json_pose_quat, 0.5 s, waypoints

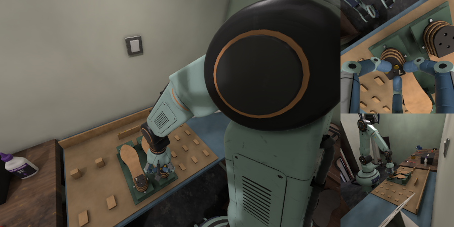R 311 55 92, -1 0 -100, 86 51 0, 24, tips 0 -20 133, 17 10 133, -17 10 133. Base. Camera 44 167 676, 63 -38 -68, -52 -86 0
{"arm": {"position": [0.311, 0.055, 0.092], "rotation": [0.003, -0.494, -0.869, 0.001], "gripper": 0.024, "thumb": [0.000, -0.020, 0.133], "index": [0.017, 0.010, 0.133], "middle": [-0.017, 0.010, 0.133]}, "base": [0.000, 0.000, 0.000]}

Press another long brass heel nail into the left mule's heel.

{"arm": {"position": [0.483, 0.088, 0.106], "rotation": [0.002, -0.223, -0.975, 0.000]}}
